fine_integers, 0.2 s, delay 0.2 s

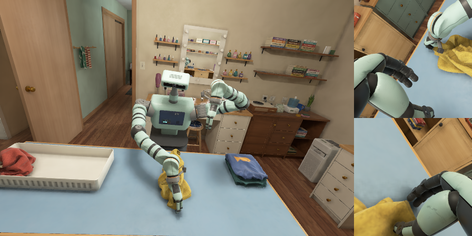R 705 28 816, 0 0 -100, 96 28 0, 37, tips 13 15 104, 18 64 106, 3 64 106. L 470 179 1151, -20 6 -98, -94 28 21, 44, tips 13 -11 105, 18 -67 105, 3 -68 105. Base. Camera 1231 -78 1514, -91 10 -41, 6 99 11
70525,2839,81644,-18856,-25085,35,3668,1289,1495,10444,1762,6407,10552,332,6440,10553,47033,17880,115140,17913,-24115,-2498,4400,1259,-1106,10472,1796,-6735,10513,311,-6798,10524,0,0,0

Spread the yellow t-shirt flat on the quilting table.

70581,2755,81329,-18872,-25097,30,3489,1252,1646,10426,1768,6121,10545,335,6155,10556,47036,17876,115135,17910,-24112,-2520,4436,1272,-1042,10472,1794,-6707,10512,309,-6847,10520,-4,1,2
